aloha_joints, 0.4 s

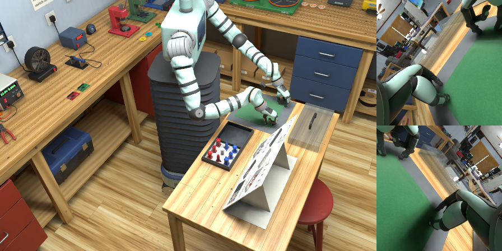R joints 16 29 -28 100 31 -83 67, 470 -219 15, 1 0 -100, 99 -12 1, 12, tips 12 22 105, 13 57 106, 5 37 62. L joints 46 4 -47 63 36 -63 44, 525 -55 15, 0 0 -100, -88 48 -1, 13, tips 12 -21 104, 13 -57 105, 5 -37 63. Torso joints 351. Base. Camera 451 -1616 1320, -21 69 -69, 97 23 -6
[0.795, 0.077, -0.815, 1.091, 0.634, -1.101, 0.760, 0.16, 0.012, -0.021, 0.104, 0.013, -0.057, 0.105, 0.005, -0.037, 0.063, 0.284, 0.504, -0.481, 1.751, 0.547, -1.446, 1.176, 0.15, 0.012, 0.022, 0.105, 0.013, 0.057, 0.106, 0.005, 0.037, 0.062, 0.351, 0.000, 0.000, 0.000]

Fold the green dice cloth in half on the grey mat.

[0.774, 0.088, -0.817, 1.122, 0.626, -1.110, 0.769, 0.06, 0.012, -0.027, 0.104, 0.013, -0.052, 0.105, 0.006, -0.036, 0.062, 0.268, 0.505, -0.483, 1.767, 0.538, -1.447, 1.181, 0.01, 0.012, 0.029, 0.105, 0.013, 0.048, 0.106, 0.005, 0.036, 0.062, 0.350, 0.000, 0.000, 0.000]
